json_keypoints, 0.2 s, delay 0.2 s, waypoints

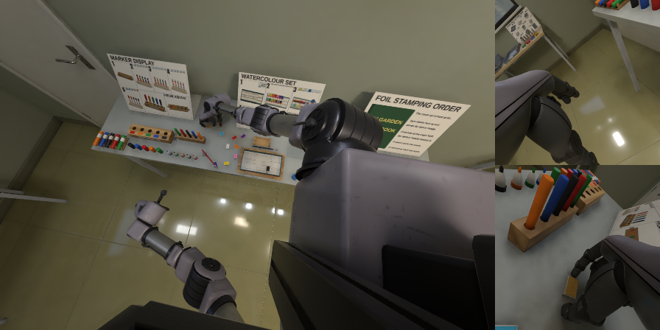R 502 -541 16, 0 0 -100, 99 15 0, 25, tips 15 18 125, 23 74 126, 5 43 74, -11 40 66, -27 38 59. L 622 -24 60, 0 0 -100, -100 0 0, 96, tips 15 12 123, 26 -105 124, 5 -106 125, -16 -106 122, -40 -102 103. Base. Camera 170 -51 888, 6 -31 -95, -98 -19 0
{"right": {"points": [502.3, -540.9, 135.7, 479.8, -544.8, 15.7, 524.7, -537.9, 15.6], "thumb": [14.8, 18.5, 124.9], "index": [22.9, 74.2, 125.7], "middle": [5.0, 43.4, 74.1], "ring": [-11.3, 40.0, 65.9], "little": [-27.1, 38.0, 59.3]}, "left": {"points": [622.0, -23.5, 179.7, 564.0, -23.5, 59.7, 680.0, -23.5, 59.7], "thumb": [15.0, 12.0, 123.1], "index": [25.9, -105.4, 124.4], "middle": [5.0, -106.2, 125.3], "ring": [-16.1, -106.3, 121.7], "little": [-39.7, -102.0, 103.2]}, "base": [0.0, 0.0, 0.000]}

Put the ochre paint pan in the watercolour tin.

{"right": {"points": [502.4, -540.9, 145.7, 485.5, -544.0, 25.7, 519.0, -538.8, 25.6], "thumb": [14.8, 26.6, 124.9], "index": [21.8, 66.4, 125.7], "middle": [5.0, 43.3, 74.1], "ring": [-11.4, 40.0, 66.0], "little": [-27.3, 38.1, 58.7]}, "left": {"points": [622.1, -23.2, 180.4, 564.0, -23.2, 60.4, 680.0, -23.2, 60.4]}, "base": [-0.2, -0.2, 0.000]}
